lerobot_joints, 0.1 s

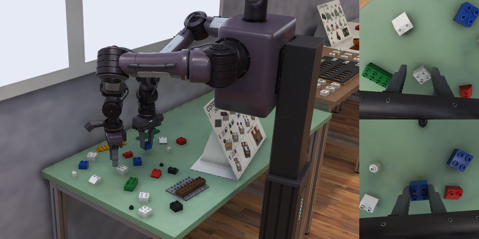R joints 88 16 -126 83 -53 2 0, 479 -91 46, 0 0 -100, 37 93 0, 31. L joints 88 21 -122 82 -57 3 15, 499 114 63, -1 0 -100, 67 -74 0, 45. Torso joints 801. Base. Camera -377 1435 917, 39 -83 -40, -90 -44 4
{"right_j1.pos": 88.2, "right_j2.pos": 16.2, "right_j3.pos": -125.9, "right_j4.pos": 83.4, "right_j5.pos": -53.4, "right_j6.pos": 1.9, "right_j7.pos": 0.1, "right_grip.pos": 28, "left_j1.pos": 88.0, "left_j2.pos": 20.5, "left_j3.pos": -121.8, "left_j4.pos": 81.6, "left_j5.pos": -57.4, "left_j6.pos": 2.7, "left_j7.pos": 14.8, "left_grip.pos": 41, "t1.pos": 801.3, "forward.pos": 0.0, "left.pos": 0.0, "turn_left.pos": 0.0}

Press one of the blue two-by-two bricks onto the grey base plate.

{"right_j1.pos": 88.3, "right_j2.pos": 14.5, "right_j3.pos": -123.7, "right_j4.pos": 89.4, "right_j5.pos": -55.8, "right_j6.pos": -1.5, "right_j7.pos": 5.7, "right_grip.pos": 0, "left_j1.pos": 87.8, "left_j2.pos": 18.3, "left_j3.pos": -122.7, "left_j4.pos": 74.5, "left_j5.pos": -56.8, "left_j6.pos": 6.2, "left_j7.pos": 8.2, "left_grip.pos": 41, "t1.pos": 801.2, "forward.pos": 0.1, "left.pos": 0.0, "turn_left.pos": 0.0}
